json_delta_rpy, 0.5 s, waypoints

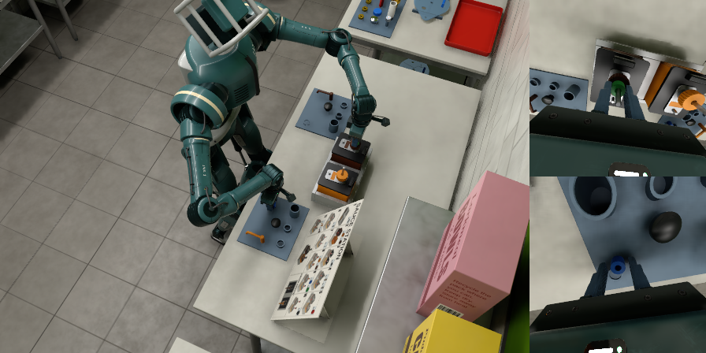R 312 -225 28, 0 -1 -100, 1 -100 1, 38. L 525 71 173, 0 0 -100, 0 -100 0, 23. Base. Camera 664 -1018 1679, -22 46 -86, 91 41 -2

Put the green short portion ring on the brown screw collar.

{"right": {"position": {"x": 0.1, "y": 0.0, "z": 0.0}, "rotation": {"roll": 0.1, "pitch": -0.1, "yaw": 0.2}, "grip": 0.00}, "left": {"position": {"x": 0.1, "y": 0.1, "z": 0.0}, "rotation": {"roll": -0.4, "pitch": 0.3, "yaw": 0.0}, "grip": 0.33}}
